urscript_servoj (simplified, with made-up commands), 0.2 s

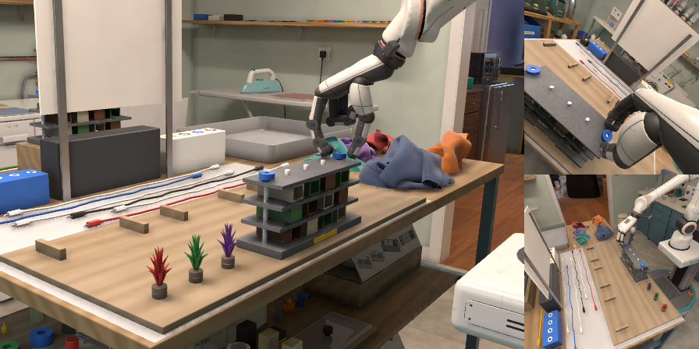R joints 18 -10 130 23 35 -59, 523 -70 1013, 0 -1 -100, 99 14 0, 34, tips 21 39 176, 34 94 178, 9 95 178, -14 57 93, -30 55 84. Torso joints 499. Base. Camera -74 975 1233, 59 -78 -23, -79 -61 3
servoj([0.3176, -0.1812, 2.2727, 0.4063, 0.6040, -1.0346])
rq_move(191)
set_thumb([0.021, 0.039, 0.176])
set_index([0.034, 0.094, 0.178])
set_middle([0.009, 0.095, 0.178])
set_ring([-0.014, 0.057, 0.093])
set_little([-0.030, 0.055, 0.084])
set_torso([0.499])
set_base([0.000, 0.000, 0.0000])

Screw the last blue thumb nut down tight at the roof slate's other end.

servoj([0.3721, -0.1290, 2.2210, 0.5066, 0.7585, -1.3998])
rq_move(190)
set_little([-0.030, 0.055, 0.085])
set_base([0.000, 0.000, 0.0001])
